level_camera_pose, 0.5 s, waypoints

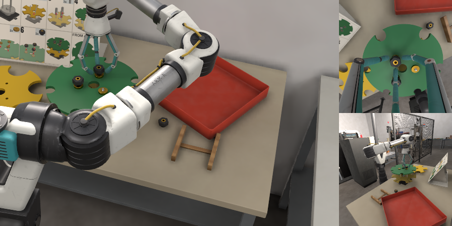R -167 937 1194, -1 100 0, 22 0 -97, 44, tips 0 -28 199, 25 14 199, -24 14 199. Base. Camera 1140, 5 68 73, 100 -7 0
R458734548499600500522500403044t500500500i500500500m500500500 B500500500

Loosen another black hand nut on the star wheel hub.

R458734548500600500409500459041t500502500i498499500m502499500
